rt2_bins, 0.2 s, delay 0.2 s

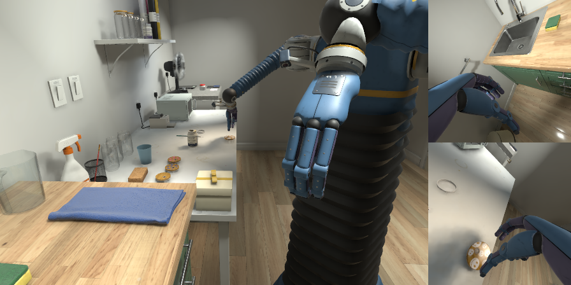R -78 -772 79, 6 4 -100, -82 -57 -8, 70, tips 15 -1 143, 24 84 142, 6 84 142, -9 32 71. L 679 200 393, -7 -2 -100, -96 -26 7, 70, tips 15 1 143, 23 -84 142, 6 -84 142, -11 -85 138. Camera 1016 381 585, -60 -72 -36, -76 65 -3

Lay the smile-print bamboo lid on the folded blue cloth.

0 127 127 123 128 128 128 101 128 128 128 128 128 128 128 128 128 128 128 128 128 128 128 128 128 128 101 128 128 128 128 128 128 128 128 128 128 128 128
